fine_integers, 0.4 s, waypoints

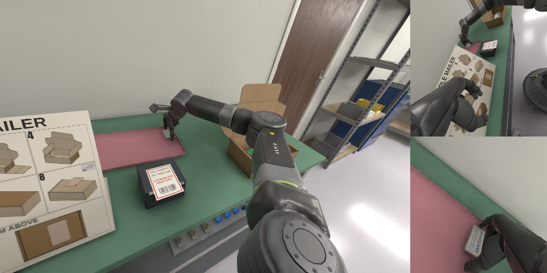R 569 -584 27, 0 0 -100, 86 -50 0, 58, tips 15 -3 125, 15 97 126, 6 44 74, -10 40 66, -22 39 60. L 430 77 264, -5 17 -98, -25 95 17, 41, tips 15 -19 124, 24 -75 125, 7 -75 125, -10 -40 66, -21 -39 59. Base. Head -58 28. Camera 127 -80 461, 37 -75 -55, -84 -52 14
56937,-58402,2670,-27250,-15632,-20,5844,1518,-324,12454,1538,9666,12551,569,4373,7439,-1008,4030,6614,-2153,3874,5981,43033,7667,26354,3949,-30764,-2669,4149,1465,-1851,12420,2361,-7513,12519,682,-7487,12535,-984,-3997,6593,-2146,-3904,5929,0,0,0,-10195,4955

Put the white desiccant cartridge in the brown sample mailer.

57694,-59102,2377,-27031,-16145,-17,5821,1570,-358,12423,1544,9655,12555,567,4374,7450,-1010,4029,6681,-2123,3860,6010,43023,7655,26358,3950,-30770,-2683,4129,1478,-1826,12421,2358,-7519,12517,679,-7493,12532,-987,-3990,6593,-2119,-3906,5907,-9,-4,-1,-10190,4955
